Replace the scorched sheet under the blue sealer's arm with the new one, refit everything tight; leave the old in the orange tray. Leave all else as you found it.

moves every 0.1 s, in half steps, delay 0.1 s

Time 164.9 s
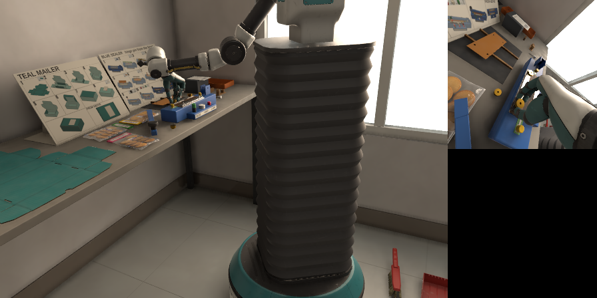C523 R439606647500600499553500585016t515532624i523563625m506564624r490541565l479540559e505551613

Rt500508498i500496499r500500497l501500497
Rt500506499i500498500m500499500r500500497
R502494498502484500500t500511497i500496499m500497499l501501498
R502496498500444500500t502520492i499491497m500492497r500500497l500500498
R502496498500406502500t502523491i498489496m500490496l500500498
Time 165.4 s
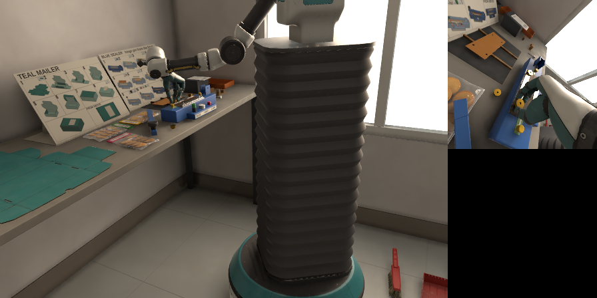C523 R439606647501600499540500592015t516533624i524563625m506563624r490541561l479540555e509553613

R504494500500388502500t501521492i498489497r500501497l500500498
R504494500502386502500t501520493l500501498
R502496500502386502500t501519493r500501497l500501498
R500496500502386502500t501517494i499491497m499492497r500501498
R500496500500384500500t500515495i499493498m499494498r500501498l500501499
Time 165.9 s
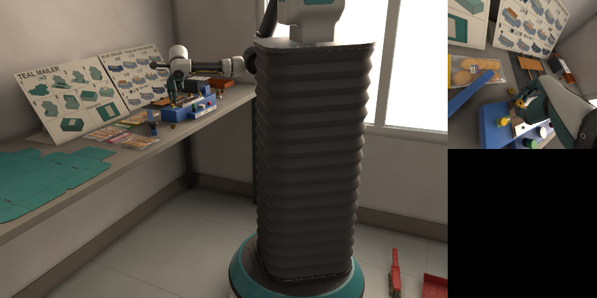C523 R440606647501600500448501585014t516533624i524562625m506562624r490542557l478541552e533564620

R500496500500384500500t500513496i499494498l500501499
R500496500500384502500t500512496i499495498m500495498r500501499
R500496498500386502500t500511497m500496499
R500496498498392502500t500510497i499495499
R498496498498396502500t500512497
